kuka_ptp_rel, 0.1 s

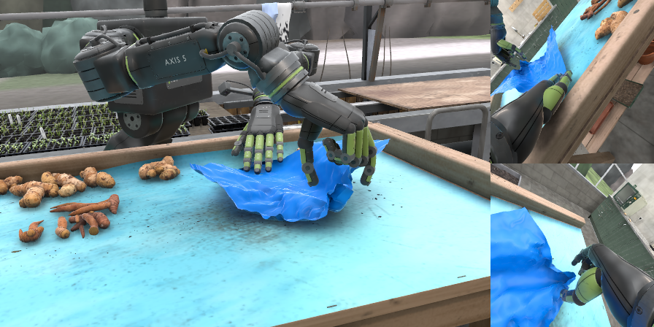R joints 85 46 -69 47 87 -60 -17, 674 -422 975, 7 2 -100, 97 24 7, 37, tips 15 11 124, 15 82 125, 6 43 74, -10 41 64, -21 39 59. L joints 80 7 -91 94 64 -50 24, 415 -174 880, 3 -7 -100, -35 93 -8, 30, tips 55 -104 74, 26 -142 99, 3 -155 100, -17 -143 99, -39 -123 85. Torso joints 376. Camera 843 -971 1181, -48 82 -31, 87 49 -5

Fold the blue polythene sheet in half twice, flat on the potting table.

R: PTP_REL {A1 1.18, A2 2.29, A3 -1.97, A4 3.44, A5 1.33, A6 0.23, A7 1.78}
R: GRIP(37.1)
R: SET_ring({ring_x 0.0, ring_y 0.0, ring_z 1.4})
L: PTP_REL {A1 -0.08, A2 -0.02, A3 -0.06, A4 -0.01, A5 -0.14, A6 0.05, A7 0.06}
L: GRIP(28.9)
SET_torso({t1 0.9})
